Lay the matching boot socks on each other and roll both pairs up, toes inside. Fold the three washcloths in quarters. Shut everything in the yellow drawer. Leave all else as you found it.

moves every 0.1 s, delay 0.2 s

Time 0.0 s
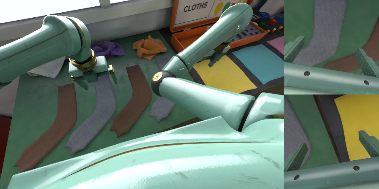C564 R572598339500600499597501526110e520574299 L458591308500600500597500526110e394547275 E485564

hold
E509497
E532490
E565480
E600469
E627460
E640456
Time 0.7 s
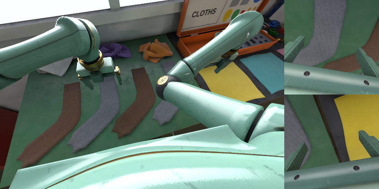C562 R583599330499600499599501516110e527574296 L466591311500600500599500516110e399547285 E491562

E640456
E625461
E598469
E562481
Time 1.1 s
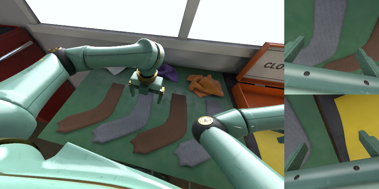C552 R621602270499600500592501461110e555577271 L511594315500600499592500461110e441550328 E523552

hold
hold
hold
hold
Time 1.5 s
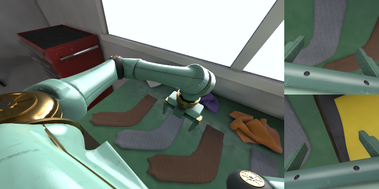C546 R627604226499600500574501433110e565579249 L539596305500600499574500433110e477552341 E542546

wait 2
E499500
E489500
E468500
E439500
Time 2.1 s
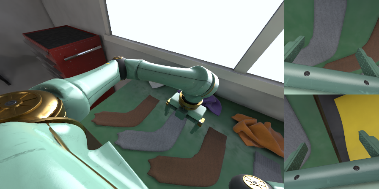C546 R627604225499600500573501432110e565579248 L540596305500600499573500432110e478552342 E543546

E408500
E380500
E358500
E342500
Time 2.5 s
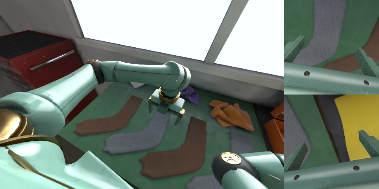C546 R624604257499600500588501453110e559579264 L519596312500600499588500453110e450552332 E528546

E332500
E330500
E336500
E350500
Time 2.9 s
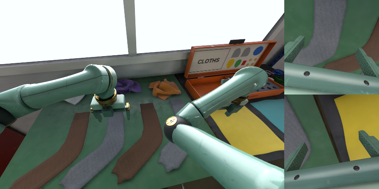C546 R581604326499600499598501518110e526579292 L464596305500600500598500518110e398552278 E490546

E370500
E397500
E428500
E459500
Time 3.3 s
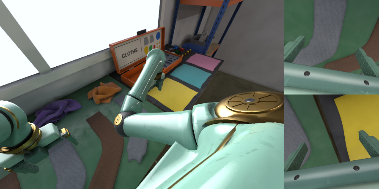C546 R509604355500600499569501572110e485579294 L427596269501600500569500572110e389552208 E454546

hold
hold
hold
hold
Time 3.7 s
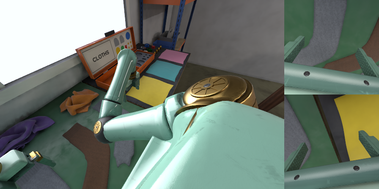C546 R485604354500600499554501584110e473579290 L421596254501600500554500584110e395552187 E443546

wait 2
E495496
E475478
E445451
E416424
E402412
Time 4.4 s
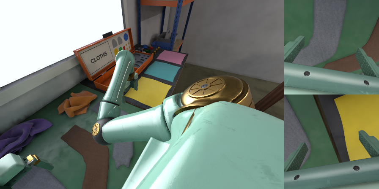C544 R482604353500600499552501585110e471580288 L420597252501600500552500585110e397553184 E441545

E410419
E438445
hold
hold
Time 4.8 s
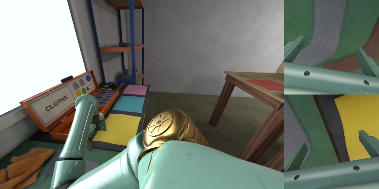C526 R439612334501600499519501598110e452587270 L418604218501600500519500598110e419560146 E421526

hold
hold
hold
hold
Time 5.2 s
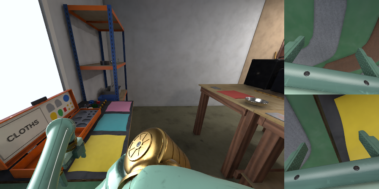C520 R427614326501600499507501600110e447590263 L419607207501600500507500600110e429563137 E414520

E501500
E508500
E523500
E544500
E567500
E590500
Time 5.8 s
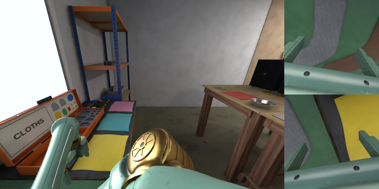C520 R432614329501600499512501599110e449590266 L418607212501600500512500599110e425563140 E417520

E612500
E632500
E650500
E664500
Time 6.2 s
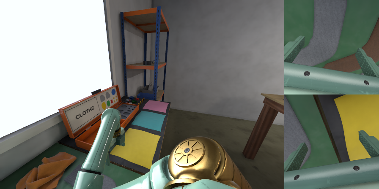C520 R476614347500600499548501588110e468590282 L419607244501600500548500587110e399563175 E439520

E675500
E683500
E687500
E688500
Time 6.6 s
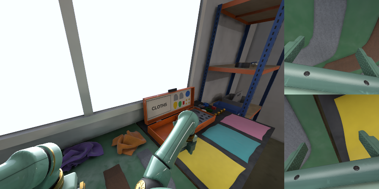C520 R561614335500600499593501536110e513590290 L450607292500600500593500536110e391563253 E479520

E687500
E682500
E672500
E660500
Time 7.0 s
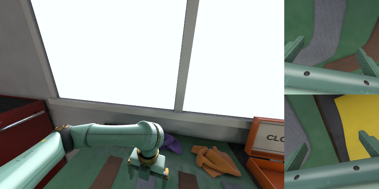C520 R622614259499600500591501458110e557590262 L514607308500600499591500458110e444563324 E524520

E645500
E628500
E607500
E584500
